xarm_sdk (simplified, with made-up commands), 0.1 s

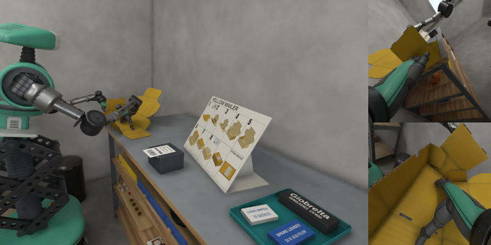R 547 -32 777, 1 2 -100, -9 100 2, 96, tips 15 -37 106, 21 130 107, 4 130 108, -13 131 104, -31 125 83. L 499 225 786, 8 -40 -91, -16 90 -41, 29, tips 55 -104 74, 26 -141 100, 5 -155 100, -17 -144 97, -40 -123 85. Base. Camera 114 -1310 1224, 54 79 -29, 83 -56 4
right.set_servo_cartesian([546.8, -32.1, 777.1, 178.7, 0.7, -175.1])
right.set_gripper_position(850)
right.move_thumb(14.9, -36.8, 105.5)
right.move_index(20.6, 130.2, 107.1)
right.move_middle(4.0, 130.4, 108.0)
right.move_ring(-12.6, 130.8, 104.2)
right.move_little(-30.9, 125.0, 83.3)
left.set_servo_cartesian([499.0, 224.5, 785.5, -155.8, 0.2, -169.8])
left.set_gripper_position(257)
left.move_thumb(55.3, -103.9, 74.2)
left.move_index(26.1, -141.2, 100.0)
left.move_middle(4.7, -154.6, 99.9)
left.move_ring(-17.5, -144.3, 97.3)
left.move_little(-40.2, -122.8, 84.7)
base.move(0.0, 0.0, 0.0)

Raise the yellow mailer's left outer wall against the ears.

right.set_servo_cartesian([545.9, -34.5, 762.5, 180.5, -0.2, -175.0])
right.move_thumb(14.9, -32.3, 109.3)
right.move_index(20.6, 130.1, 107.2)
right.move_middle(4.9, 118.3, 114.1)
right.move_ring(-12.6, 130.8, 104.0)
right.move_little(-30.8, 125.6, 83.6)
left.set_servo_cartesian([498.6, 229.4, 781.2, -155.6, -0.2, -169.8])
left.set_gripper_position(260)
left.move_thumb(55.2, -103.8, 74.2)
left.move_index(26.4, -143.7, 96.2)
left.move_middle(3.7, -154.6, 99.9)
left.move_ring(-17.5, -144.5, 97.2)
left.move_little(-40.2, -122.8, 84.6)
base.move(-0.2, 0.0, 0.0)
